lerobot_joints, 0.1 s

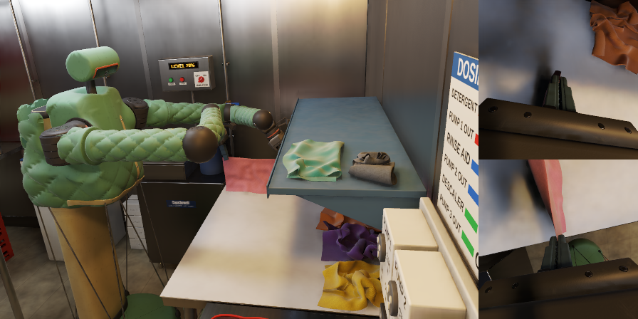R joints 93 5 -91 116 -102 95 -74, 536 223 1056, 25 -3 -97, 7 -100 5, 2. L joints 71 53 -70 114 50 -80 63, 832 249 1056, 59 0 -80, 5 -100 4, 2. Torso joints 708. Base. Camera 1105 -1336 1646, -29 89 -34, 96 28 -8
{"right_j1.pos": 92.6, "right_j2.pos": 5.3, "right_j3.pos": -91.5, "right_j4.pos": 115.8, "right_j5.pos": -101.8, "right_j6.pos": 94.6, "right_j7.pos": -73.9, "right_grip.pos": 2, "left_j1.pos": 71.4, "left_j2.pos": 52.6, "left_j3.pos": -70.0, "left_j4.pos": 114.4, "left_j5.pos": 50.2, "left_j6.pos": -79.8, "left_j7.pos": 63.1, "left_grip.pos": 2, "t1.pos": 708.4, "forward.pos": 0.0, "left.pos": 0.0, "turn_left.pos": 0.0}

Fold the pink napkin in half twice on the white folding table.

{"right_j1.pos": 93.0, "right_j2.pos": 2.5, "right_j3.pos": -91.8, "right_j4.pos": 113.3, "right_j5.pos": -101.1, "right_j6.pos": 96.3, "right_j7.pos": -73.6, "right_grip.pos": 0, "left_j1.pos": 70.7, "left_j2.pos": 54.5, "left_j3.pos": -68.8, "left_j4.pos": 113.6, "left_j5.pos": 53.8, "left_j6.pos": -76.8, "left_j7.pos": 60.1, "left_grip.pos": 0, "t1.pos": 701.1, "forward.pos": 0.0, "left.pos": 0.1, "turn_left.pos": 0.0}
